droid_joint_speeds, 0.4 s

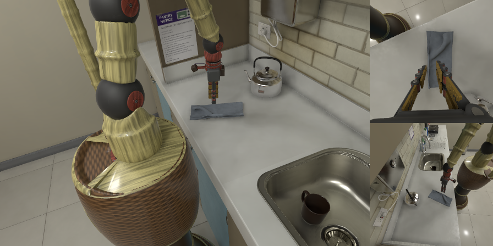R joints -34 18 30 108 21 21 36, 422 306 1025, -1 15 -99, 36 92 13, 28. Torso joints 399. Camera 59 -608 1654, 17 77 -61, 94 -32 -15

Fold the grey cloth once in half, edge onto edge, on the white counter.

[-0.55, 0.03, -0.17, 0.11, -0.71, 0.11, 1.41, 0.79, 0.000]
